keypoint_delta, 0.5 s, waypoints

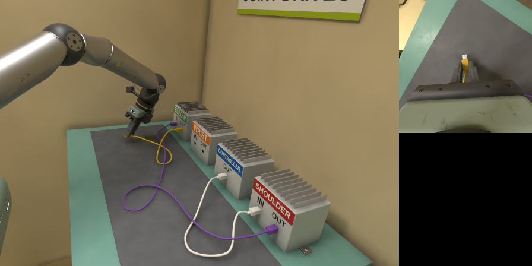R -238 443 949, -44 90 -2, 36 19 91, 15. Camera 484, 3 41 91, 100 -8 0

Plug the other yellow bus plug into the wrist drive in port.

R512470488503502524501497505
